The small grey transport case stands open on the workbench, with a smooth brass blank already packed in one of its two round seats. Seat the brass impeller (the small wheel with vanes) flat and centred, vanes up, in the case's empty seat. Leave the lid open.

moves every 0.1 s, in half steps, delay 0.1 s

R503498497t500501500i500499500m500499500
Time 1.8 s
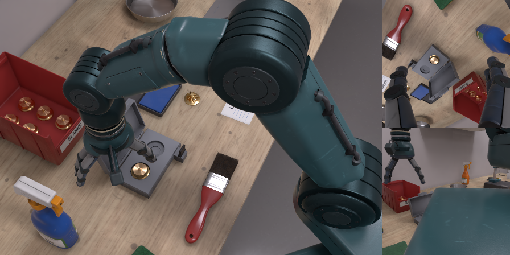C556 R475665344500600500405500469106t500437622i510562623m490562623e524579330

R508500509t500503501i500498501m500498501
R516502526501498502500t500507503i500495502m500495502
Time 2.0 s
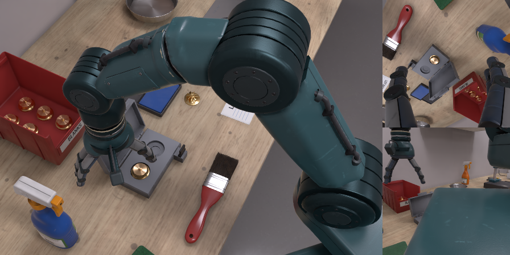C556 R476665346500600500405500468106t500438623i510561624m490561624e524579330

R522504539t500503501i500498501m500498501
R524506548501498502500t500510503i500492502m500492502
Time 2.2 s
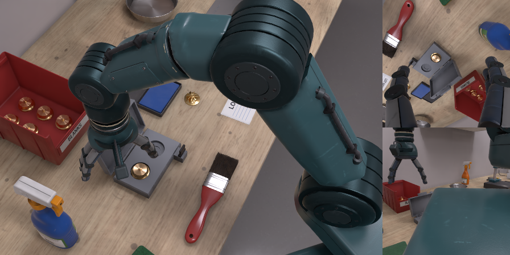C556 R478666351500600500405500468103t500442624i510559625m490559625e525579333

R527506555503496500500t500500498i500498499m500498499
R532506561t500500497
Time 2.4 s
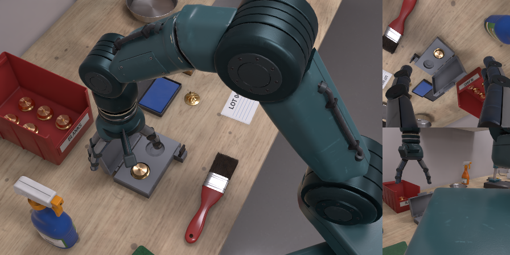C556 R480667356500600501406500466096t500445625i510555625m490555625e526580336

R535506567501496502500t500498497i500501498m500501498
R537506570501496502500t500502499i500499499m500499499
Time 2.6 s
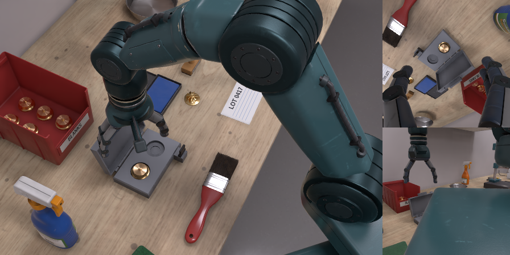C556 R484668366499600501406500465098t500443622i510556624m490556624e528581340

R538508575503496500500t500504500i500497499m500497499
R539508576503496500500t500505500i500496500m500496500
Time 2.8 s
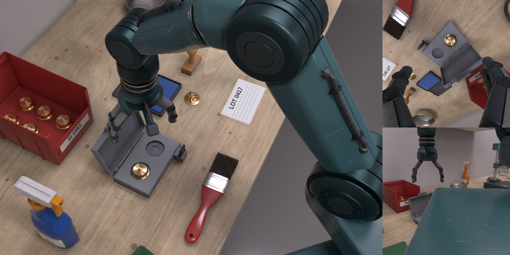C556 R487669372499600502407500464095t500445622i510555624m490555624e530582344

R539508579503496500500i500496500m500496500
R539508579504494502500i500496500m500496500
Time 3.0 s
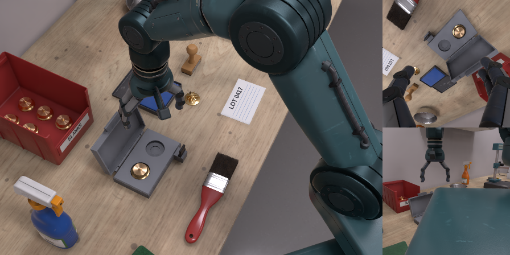C556 R491670381499600502407500462090t500448622i510552623m490552623e532584349

R540508581t500502500i500496500m500496500
R542506582503496500500t500503500i500496500m500496500
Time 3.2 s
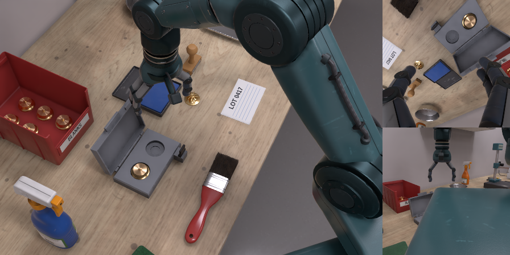C556 R495671390498600503408500460086t500449622i510550623m490550623e534586354

R540506581503494500500t500508500i500496500m500496500
R539508576t500503500i500496500m500496500
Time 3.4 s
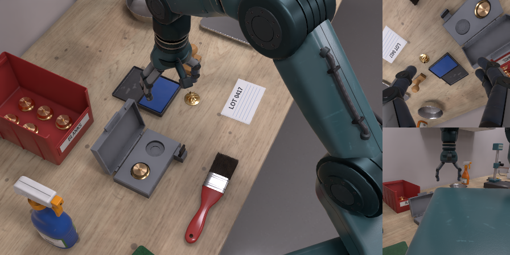C556 R500672402498600504409500458079t500453622i510547623m490547623e535589359

R538510572504496502500t500507500i500496500m500496500
R536510566504496502500t500501500i500496500m500496500
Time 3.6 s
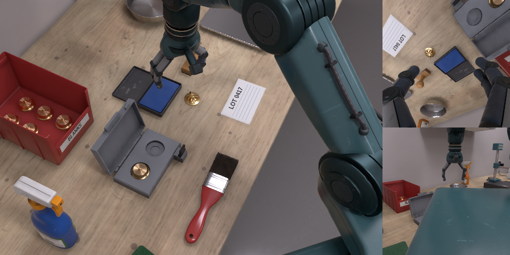C556 R503673408498600505410500457077t500455622i510546623m490546623e537593363

R533508559t500506500i500496500m500496500
R530506556501498502500t500502500i500496500m500496500
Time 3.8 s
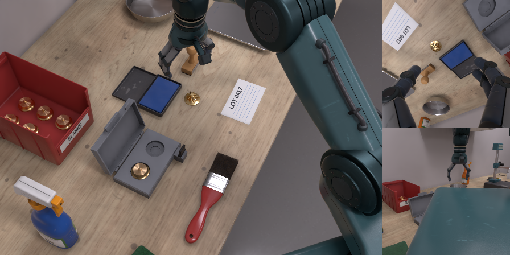C556 R507674416498600505410500456071t500458622i510543623m490543623e539597367

R527504548501496502500i500495500m500495500
R521504542503496500500t500501500i500495500m500495500
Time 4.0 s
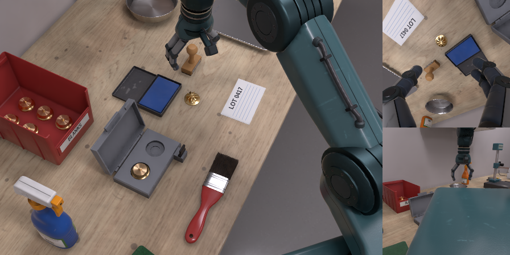C556 R509675422497600505411500455067t500458622i510540623m490540623e540601370

R516502529t500502500i500496500m500496500
Rt500503500
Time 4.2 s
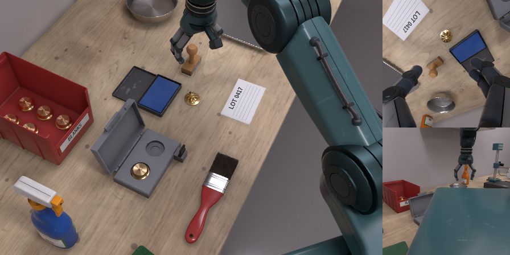C556 R511675425497600506411500454064t500459622i510538623m490538623e540604372

R504498499501500502500t500503500
Rt500501500i500498500m500498500
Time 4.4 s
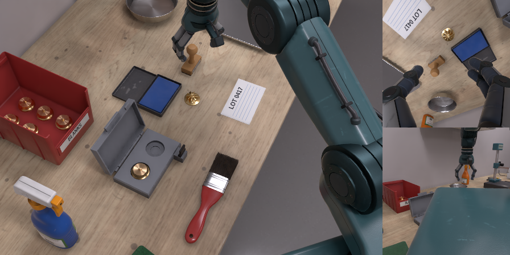C556 R511675425497600506411500454062t500461622i510538623m490538623e540604372

Rt500499500i500499500m500499500
R502504499t500502500i500497500m500497500
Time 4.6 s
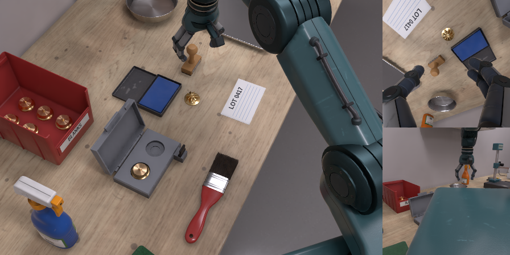C556 R511675425497600506411500454061t500461622i510537623m490537623e541604372

R502516499t500509499i500493499m500493499e498520501
R503530497t500503500i500498500m500498500e498532501
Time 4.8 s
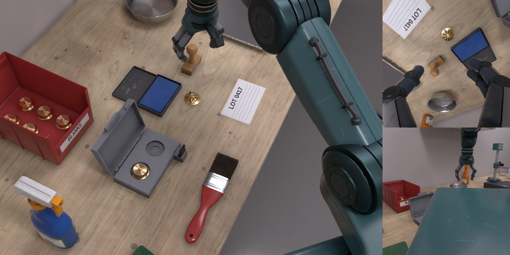C556 R510678425497600506411500454053t500465622i510533623m490533623e540605373

R503542497t500499500i500502500m500502500e498542501
R503540497e498542501
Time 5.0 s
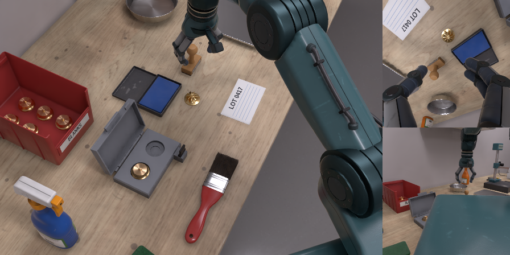C556 R510682425497600506411500454054t500465622i510534623m490534623e540610373

R503536497e500540500
R503534497e500540500
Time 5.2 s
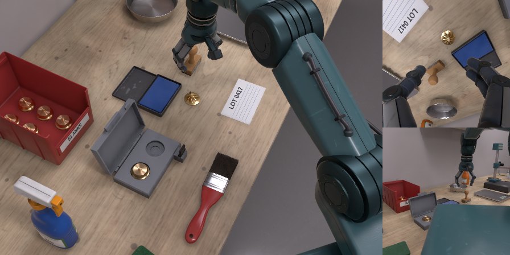C556 R510687425497600506411500454059t500463622i510536623m490536623e540614373

R503534497e498540501
R503534497e497540500
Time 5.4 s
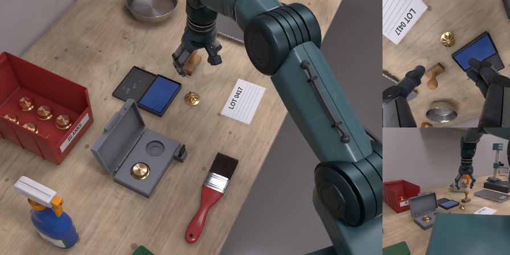C556 R510691425497600506411500454059t500462622i510536623m490536623e540618373

R503538497e497542500
R503538497e500544500
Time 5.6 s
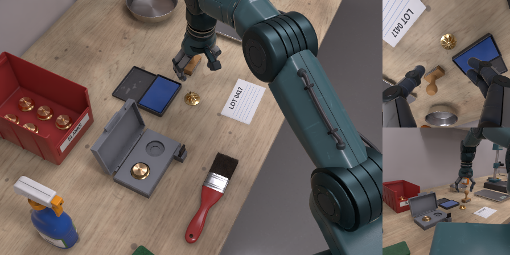C556 R510695425497600506411500454059t500462622i510536623m490536623e540622373

R503534497e500542500
R503524497e500538500
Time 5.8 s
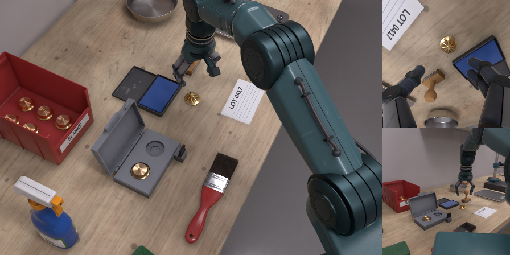C556 R510698425497600506411500454059t500462622i510536623m490536623e540626373

R503510497
hold
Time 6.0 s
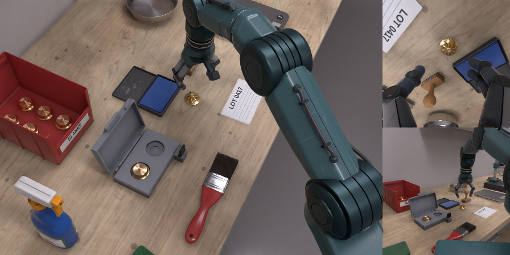C556 R510700425497600506411500454059t500462622i510536623m490536623e541629372

hold
hold
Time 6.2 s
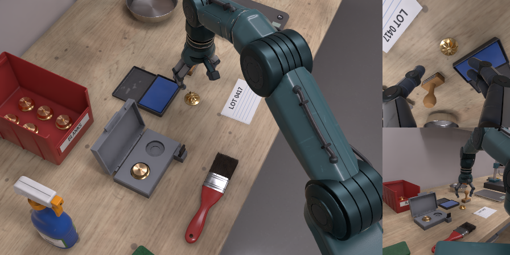C556 R511700425497600506411500454059t500462622i510536623m490536623e541628372

hold
R500508497499492498500
R499514496499482498500t500503500i500498500m500498500
